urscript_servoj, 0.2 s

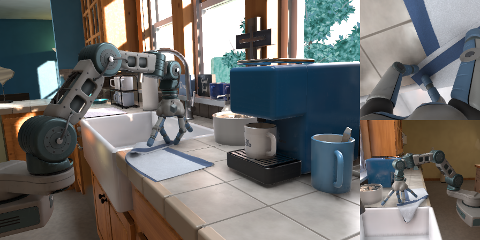R joints 42 -64 35 70 -2 75 -94, 611 69 19, 0 1 -100, -47 88 1, 17, tips 0 -17 158, 124 0 138, 0 19 157, -124 0 138. Torso joints 533. Camera 174 -940 285, 42 89 -17, 90 -43 -5
servoj([0.7340, -1.1203, 0.6059, 1.2288, -0.0385, 1.3073, -1.6373])
rq_move(229)
set_thumb([0.000, -0.017, 0.158])
set_index([0.124, 0.000, 0.138])
set_middle([0.000, 0.019, 0.157])
set_ring([-0.124, 0.000, 0.138])
set_torso([0.533])

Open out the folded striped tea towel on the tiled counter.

servoj([0.7309, -1.1235, 0.6047, 1.2307, -0.0360, 1.3066, -1.6339])
rq_move(244)
set_thumb([0.000, -0.011, 0.157])
set_index([0.123, 0.000, 0.139])
set_middle([0.000, 0.014, 0.157])
